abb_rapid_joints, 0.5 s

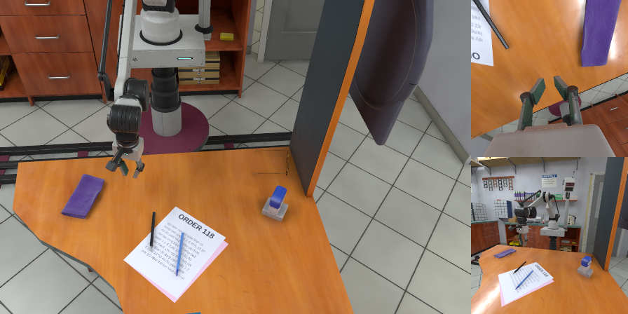R joints 7 57 116 -4 95 10, 846 -117 860, -9 -6 -99, -30 -95 8, 21. Torso joints 266. Base. Camera 1715 14 1862, -66 15 -73, 15 99 7
MoveAbsJ [7.0,56.5,115.8,-4.1,94.8,10.3], vmax, fine, tool0;
g_MoveTo 21.2;
Set_torso [265.9];
Set_base [0.0,0.0,0.0];

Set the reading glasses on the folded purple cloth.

MoveAbsJ [-0.2,54.2,118.2,4.1,97.9,15.8], vmax, fine, tool0;
Set_base [0.0,-0.2,0.0];
